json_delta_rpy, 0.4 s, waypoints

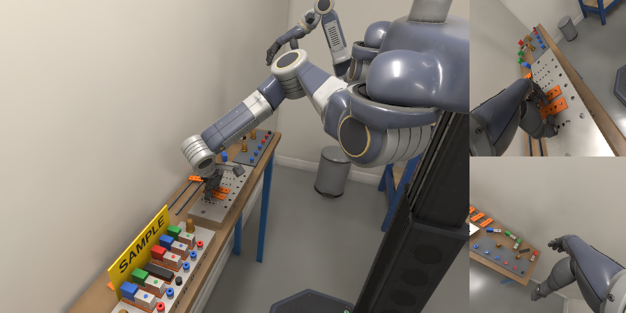R 375 -434 324, 0 0 -100, 100 0 0, 96, tips 15 -12 123, 21 106 124, 4 106 125, -13 107 122, -28 104 102. L 460 39 21, 11 3 -99, -7 100 2, 14, tips 16 -22 106, 18 -57 108, 6 -44 64, -10 -42 58, -22 -41 52. Base. Camera 156 661 581, 30 -80 -52, -93 -36 2

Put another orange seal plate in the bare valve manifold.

{"right": {"position": {"x": -0.2, "y": 0.1, "z": -0.3}}, "left": {"position": {"x": 0.0, "y": -0.1, "z": -0.9}, "rotation": {"roll": -0.1, "pitch": 0.0, "yaw": 0.1}, "grip": 0.13, "thumb": {"thumb_x": -1.0, "thumb_y": 0.0, "thumb_z": 0.0}, "index": {"index_x": 0.1, "index_y": 2.6, "index_z": -1.2}, "middle": {"middle_x": 0.0, "middle_y": 0.1, "middle_z": 2.8}, "ring": {"ring_x": 0.1, "ring_y": 0.0, "ring_z": 1.9}, "little": {"little_x": 0.4, "little_y": 1.0, "little_z": 1.7}}, "base": {"forward": 0.1, "left": -0.1, "turn_left": 0.0}}
